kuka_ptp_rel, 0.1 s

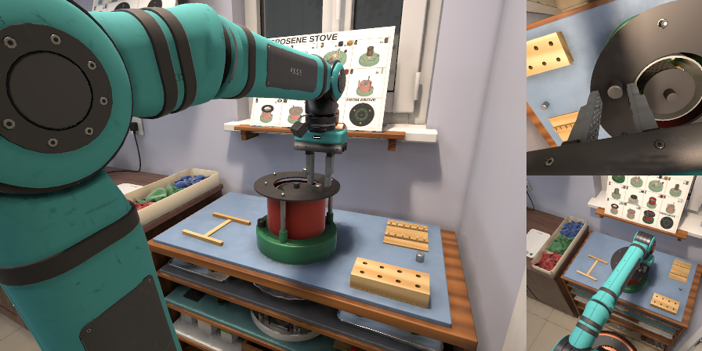R joints -7 -14 109 0 84 -2, 512 54 220, 1 0 -100, -16 99 0, 32. Camera -87 -268 449, 73 61 -31, 63 -78 -3

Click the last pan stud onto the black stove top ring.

PTP_REL {A1 1.82, A2 0.87, A3 -0.86, A4 0.01, A5 -0.02, A6 -0.84}
